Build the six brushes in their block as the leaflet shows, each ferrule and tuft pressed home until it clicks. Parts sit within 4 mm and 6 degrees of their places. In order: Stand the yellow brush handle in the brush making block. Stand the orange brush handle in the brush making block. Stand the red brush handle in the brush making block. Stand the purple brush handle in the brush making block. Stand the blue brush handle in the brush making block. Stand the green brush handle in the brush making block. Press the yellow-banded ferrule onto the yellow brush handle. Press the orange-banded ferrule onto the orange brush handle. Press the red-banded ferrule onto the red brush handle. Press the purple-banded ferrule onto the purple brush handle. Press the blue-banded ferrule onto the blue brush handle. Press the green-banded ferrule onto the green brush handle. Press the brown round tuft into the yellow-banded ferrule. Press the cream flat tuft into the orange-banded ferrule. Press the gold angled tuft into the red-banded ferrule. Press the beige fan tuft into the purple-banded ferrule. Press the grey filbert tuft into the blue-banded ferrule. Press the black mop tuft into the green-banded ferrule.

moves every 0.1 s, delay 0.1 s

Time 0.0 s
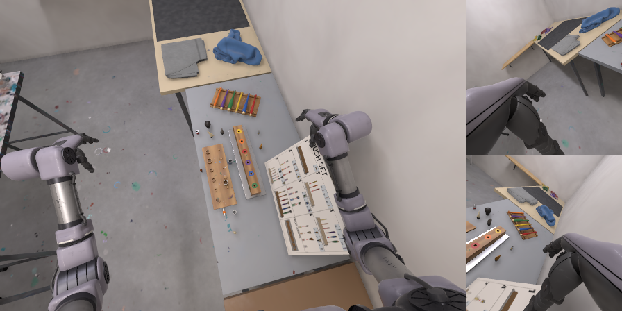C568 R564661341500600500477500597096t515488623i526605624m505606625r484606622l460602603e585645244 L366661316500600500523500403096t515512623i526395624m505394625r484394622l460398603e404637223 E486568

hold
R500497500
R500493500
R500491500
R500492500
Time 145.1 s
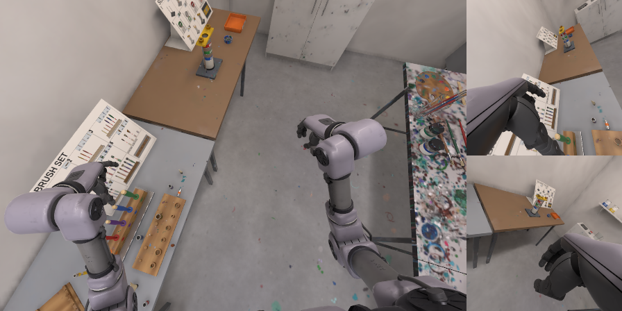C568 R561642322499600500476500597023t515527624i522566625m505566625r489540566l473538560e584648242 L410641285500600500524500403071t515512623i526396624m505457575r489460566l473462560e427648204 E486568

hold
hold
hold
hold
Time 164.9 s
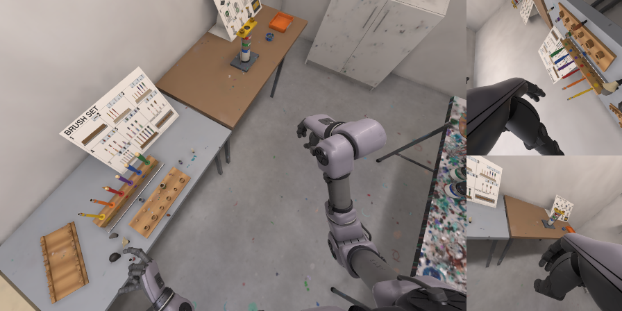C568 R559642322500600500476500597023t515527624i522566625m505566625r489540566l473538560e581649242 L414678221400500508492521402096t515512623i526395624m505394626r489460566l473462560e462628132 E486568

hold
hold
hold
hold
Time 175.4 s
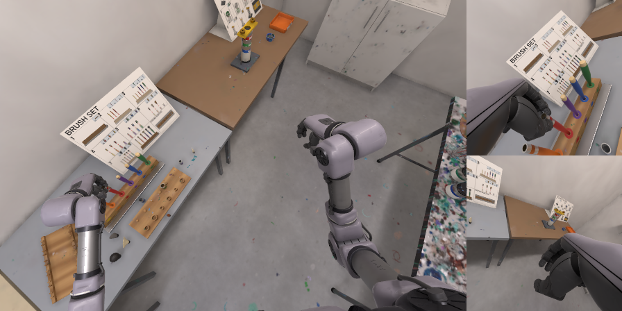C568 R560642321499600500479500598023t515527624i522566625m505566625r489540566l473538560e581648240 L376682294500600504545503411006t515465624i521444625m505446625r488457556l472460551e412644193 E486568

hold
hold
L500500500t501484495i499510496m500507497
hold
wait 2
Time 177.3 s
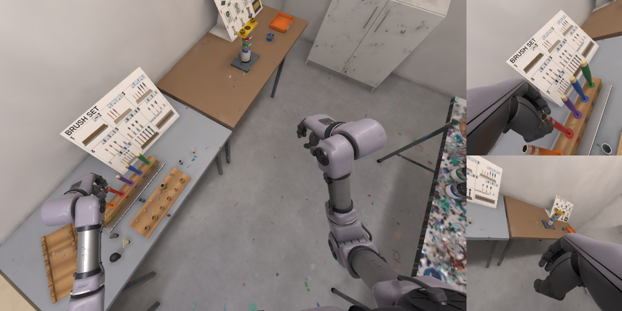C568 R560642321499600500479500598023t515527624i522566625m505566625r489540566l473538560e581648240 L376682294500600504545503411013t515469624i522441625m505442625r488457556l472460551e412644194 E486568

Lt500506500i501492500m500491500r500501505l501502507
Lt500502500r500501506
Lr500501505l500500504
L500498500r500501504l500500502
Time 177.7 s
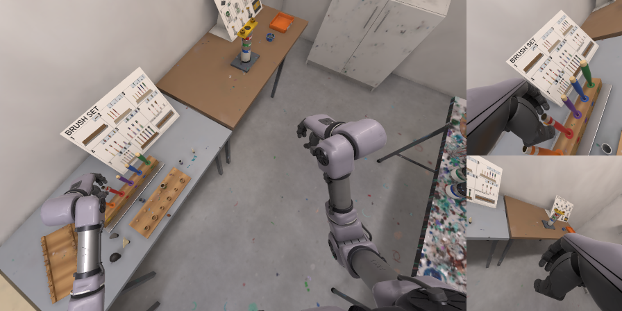C568 R560642321499600500479500598023t515527624i522566625m505566625r489540566l473538560e581648240 L376682294500600504545503411030t515476624i522431625m505431625r489459563l473462558e412644194 E486568

L500492500
L501485500500501500500r500500501
L505483502500505500500r500500501
L512485506500509500500
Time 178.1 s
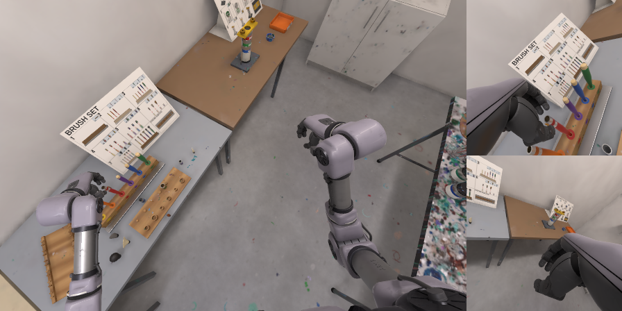C568 R560642321499600500479500598023t515527624i522566625m505566625r489540566l473538560e581648240 L376678294500600504544503410030t515476624i522431625m505431625r489460565l473462559e411644194 E486568

L524494514499513500500
L536503521499515500500
L544512525499516500500
L545517527499516500500
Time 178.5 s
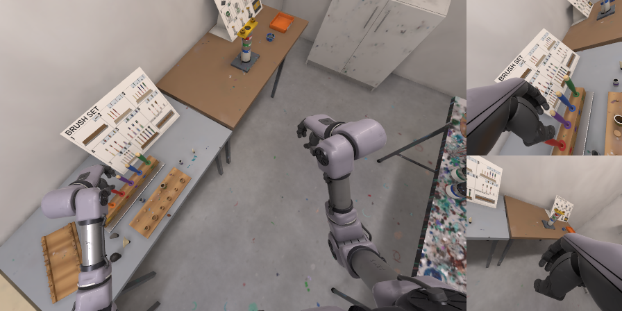C568 R559642322500600500476500597023t515527624i522566625m505566625r489540566l473538560e581649242 L387677297500600503529503404030t515476624i522431625m505431625r489460566l473462559e417646196 E486568

L545521529499516500500
L543523529500515500500
L541525529500513500500
L541527529500513500500
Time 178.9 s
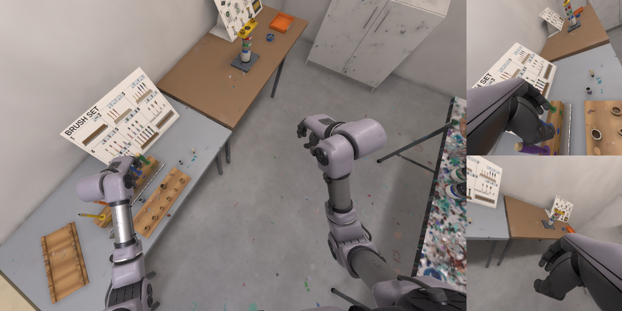C567 R560642321500600500479500598023t515527624i522566625m505566625r489540566l473538560e581649240 L406686312501600502504502400030t515476624i522431625m505431625r489460566l473462559e432650211 E486568

L541529529500513501500
L539531528499512501500
L537532527499512500500
L535532527500512500500
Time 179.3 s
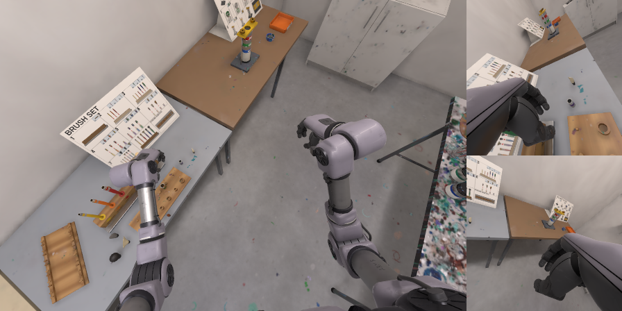C568 R560642321500600500479500598023t515527624i522566625m505566625r489540566l473538560e581649240 L423698324500600500486500401030t515476624i522431625m505431625r489460566l473462559e446649223 E486568

L530531524500511500500
L523527518500509500500
L514522511500506500500
L507516506501504500500
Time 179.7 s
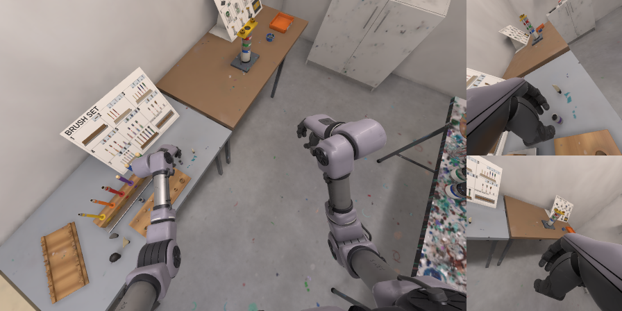C567 R560642321500600500479500598023t515527624i522566625m505566625r489540566l473538560e581649240 L435711332500600499471499404030t515476624i522431625m505431625r489460566l473462559e450644235 E486568

L503508502
hold
L500500499500500500500
hold
L500501500
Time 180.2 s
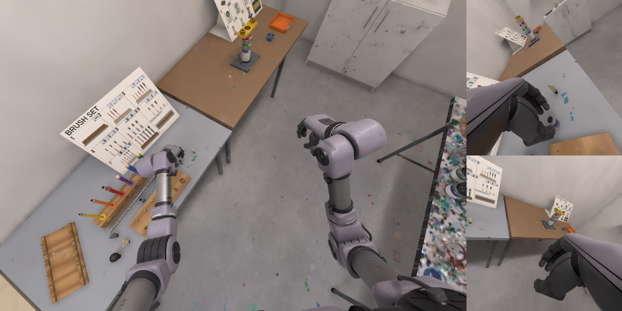C568 R560642321499600500479500598023t515527624i522566625m505566625r489540566l473538560e581648240 L436714333500600500469500405030t515476624i522431625m505431625r489460566l473462559e450643238 E486568

L500505500
L500509500
L499511500
L500512500
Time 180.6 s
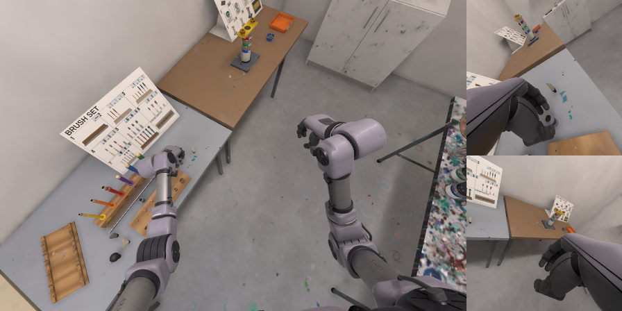C568 R560642321499600500479500598023t515527624i522566625m505566625r489540566l473538560e581648240 L436717333500600500469500405030t515476624i522431625m505431625r489460566l473462559e450642238 E486568

L500510500
L500507500
hold
L500501500
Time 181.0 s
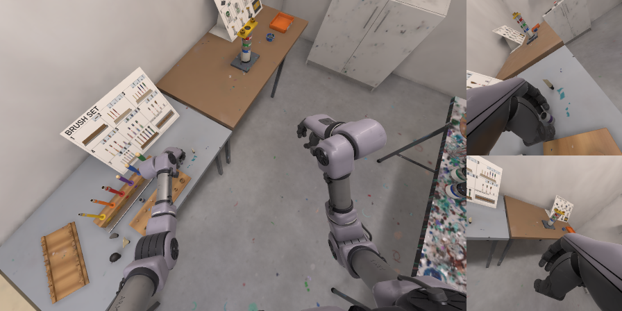C568 R560642321499600500479500598023t515527624i522566625m505566625r489540566l473538560e581648240 L436720333500600500469500405030t515476624i522431625m505431625r489460566l473462559e449641240 E486568

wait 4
L501500500
hold
hold
Li500501500m500501500
Lt500497500i500504500m500504500
Lt500495500i500505500m500505500
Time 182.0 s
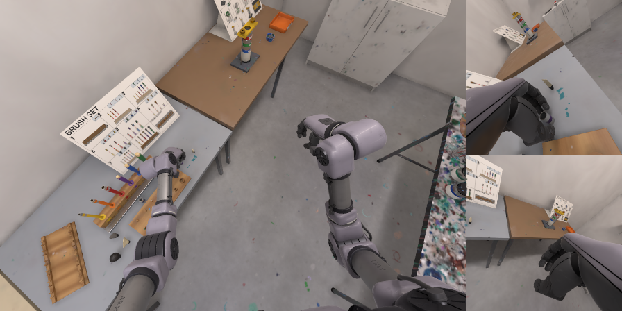C568 R560642321499600500479500598023t515527624i522566625m505566625r489540566l473538560e581648240 L436720333500600500469500405030t515476624i522431625m505431625r489460566l473462559e449641240 E486568

Li500505500m500505500
Lt500496500i499505500m500505500
Lt500496500i499505500m500505500
Li499506500m500505500
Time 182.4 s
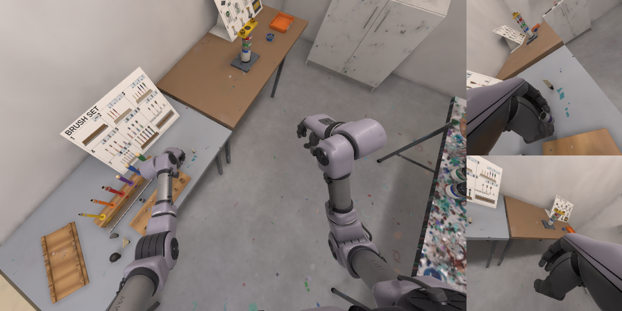C568 R560642321499600500479500598023t515527624i522566625m505566625r489540566l473538560e581648240 L436720333500600500469500405019t515471624i522437625m505437626r489460566l473462559e449641240 E486568

Lt500496500i499506500m500506500
Lt500496500i499506500m500506500
Lt500499499i500502499m500501499
Lt501492498i500504498m500503498r500500499l500500499
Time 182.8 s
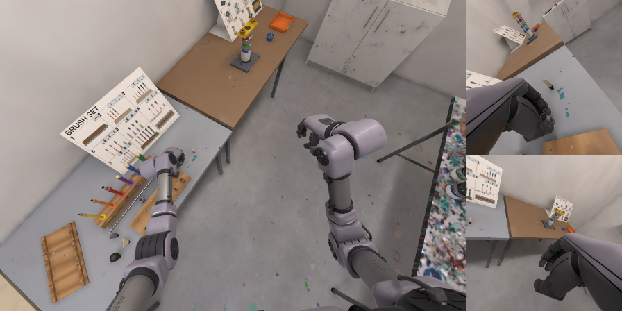C568 R560642321499600500479500598023t515527624i522566625m505566625r489540566l473538560e581648240 L436720333500600500469500405011t515469625i521443626m505443626r489460566l473462559e449641240 E486568

Lt502484495i499507497m500506496r500500497l500500497
Lt502480494i499509497m500508496
L500495500t502482494r500500497
L501489500t502482494i499510496m500509496r500500497l500500498
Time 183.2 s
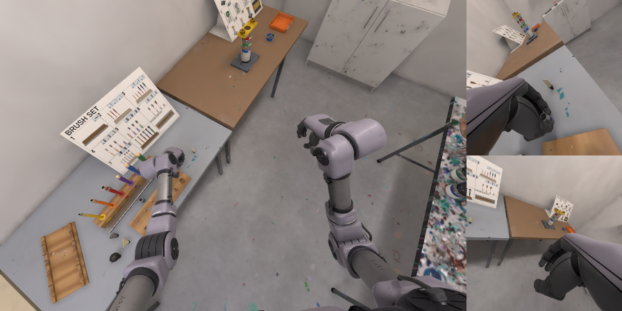C568 R560642321499600500479500598023t515527624i522566625m505566625r489540566l473538560e581648240 L436720333500600500469500405009t515467624i521443626m505443625r489460564l473462557e449641240 E486568

L501485499l500500498
L500485499r500500497l500500498
L500489500r500499497l500499498
L500495500
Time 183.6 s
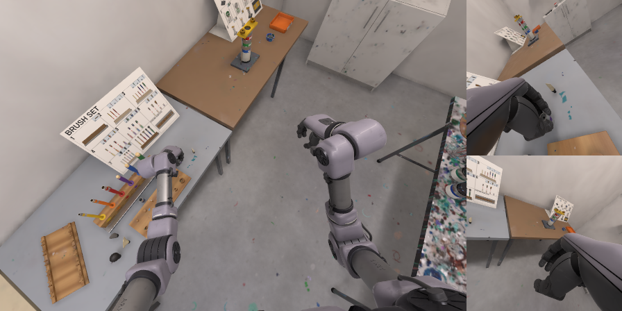C568 R560642321499600500479500598023t515527624i522566625m505566625r489540566l473538560e581648240 L436715333500600500469500405008t515466624i521444625m505443625r489460561l473462555e450643238 E486568

L500499500t501482494r500499497l500499498
hold
hold
L498496499r500499499l500499499
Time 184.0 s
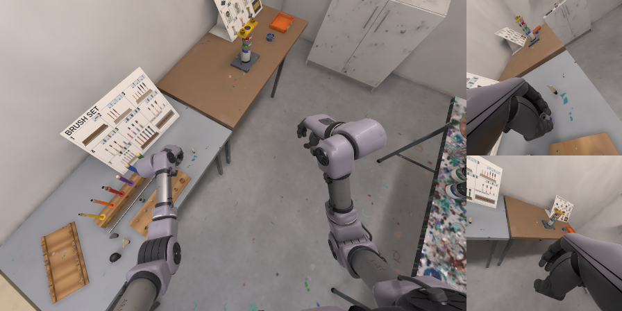C568 R560642321499600500479500598023t515527624i522566625m505566625r489540566l473538560e581648240 L436714333500600500469500405008t515466624i521444625m505443625r488459557l473461552e451643237 E486568

L494489496
L486481491
L478474487
L470469483
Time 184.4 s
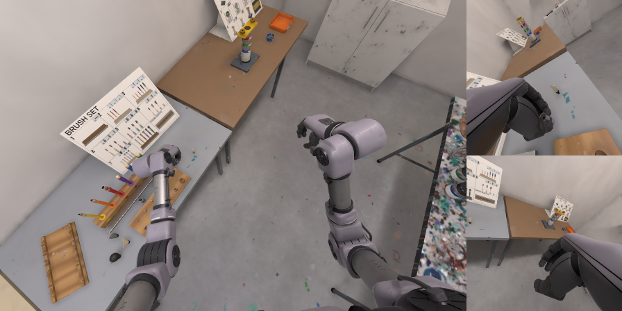C568 R560642321499600500479500598023t515527624i522566625m505566625r489540566l473538560e581648240 L434709331500600500469500405008t514466624i521444625m505443625r488458556l472460551e450644235 E486568

L466468480
L463469479
L462470479
L461470480
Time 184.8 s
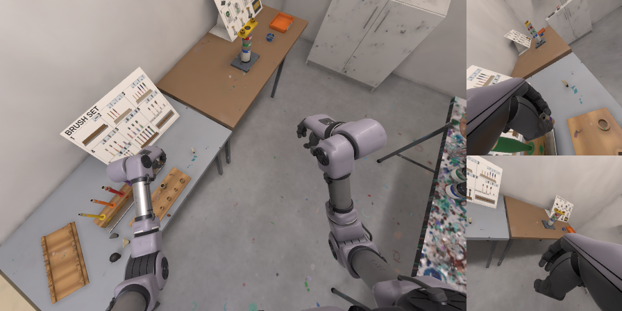C568 R560642321499600500479500598023t515527624i522566625m505566625r489540566l473538560e581648240 L420696324500600500469500405008t514466624i521444625m505443625r488458556l472460551e440647227 E486568

L461470480
L460472480
L459474480
L460478480
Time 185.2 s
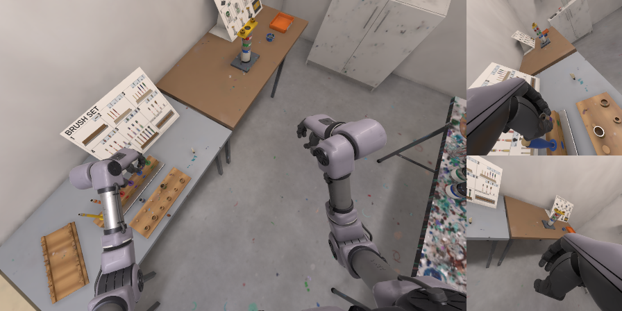C568 R560642321499600500479500598023t515527624i522566625m505566625r489540566l473538560e581648240 L403684316500600500469500405008t514466624i521444625m505443625r488458556l472460551e424646219 E486568

L462481481
L468487485
L475494489
L486503493
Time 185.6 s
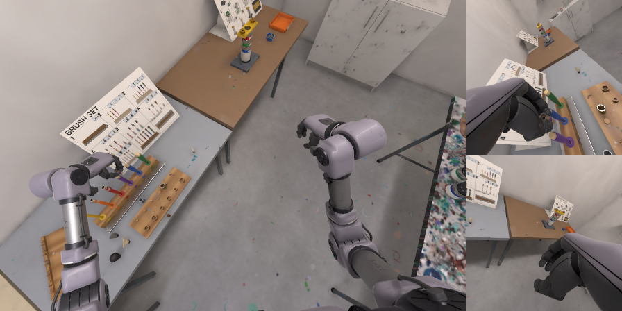C568 R560642321499600500479500598023t515527624i522566625m505566625r489540566l473538560e581648240 L388676308500600500469500405008t514466624i521444625m505443625r488458556l472460551e408640212 E486568

L495509496
L500509499
hold
hold
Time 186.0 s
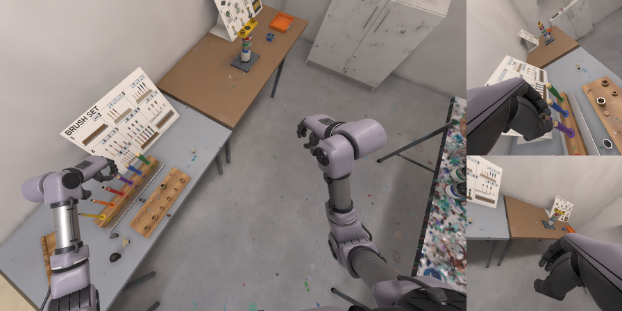C568 R560642321499600500479500598023t515527624i522566625m505566625r489540566l473538560e581648240 L384678306500600500469500405008t514466624i521444625m505443625r488458556l472460551e405639210 E486568

hold
hold
L501502500501500501500
L501503500t503482493i499508497m500510495r500499500l500499499
L501504499
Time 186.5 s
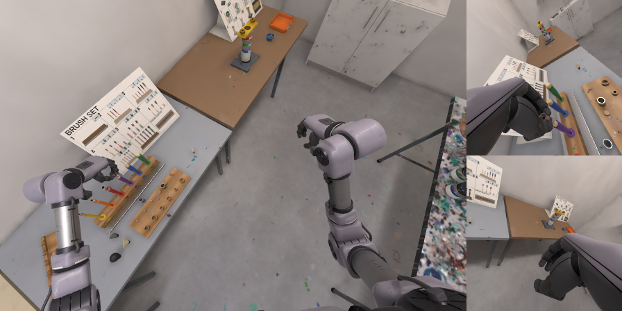C568 R560642321499600500479500598023t515527624i522566625m505566625r489540566l473538560e581648240 L384678306500600501469500405008t514466624i521444625m505443625r488458556l472460551e405639210 E486568

L500503500
L500503500
L500504500
L500505500
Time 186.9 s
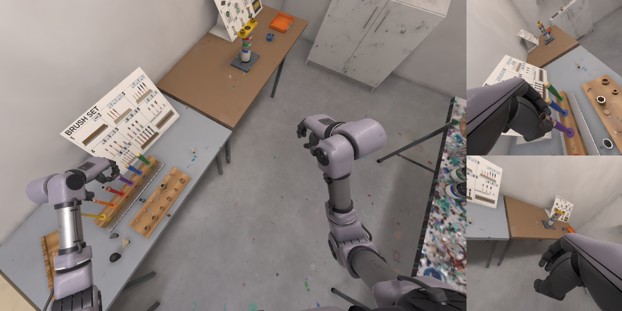C568 R560642321499600500479500598023t515527624i522566625m505566625r489540566l473538560e581648240 L384680306499600501469501405008t515466624i521444625m505443625r488457556l472459551e406640210 E486568

L500505500
L500504500
L500505500
L500506500
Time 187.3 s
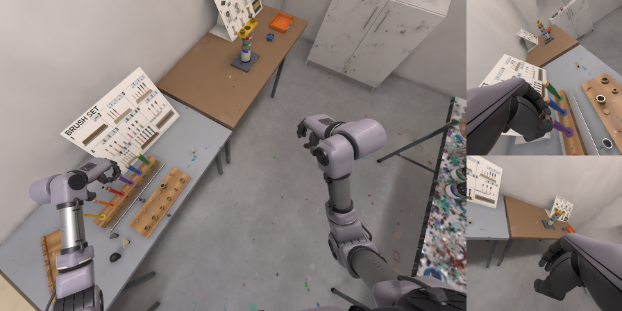C568 R560642321499600500479500598023t515527624i522566625m505566625r489540566l473538560e581648240 L384682306499600501469501405008t515466624i521444625m505443625r488457556l472459551e407640210 E486568

L500504500
hold
hold
L500500500
hold
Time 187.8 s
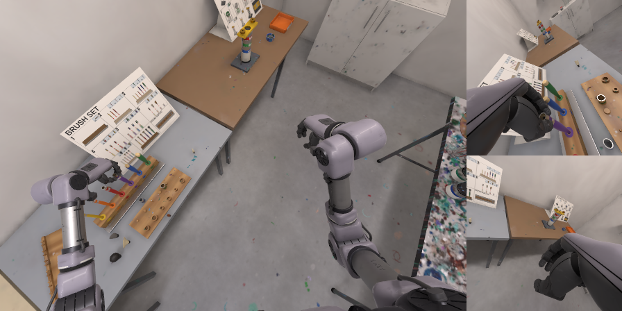C567 R560642321499600500479500598023t515527624i522566625m505566625r489540566l473538560e581648240 L384683307499600501469501405008t515466624i521444625m505443625r488457556l472459551e407640210 E486568

hold
Lt501482494
L500500500
hold
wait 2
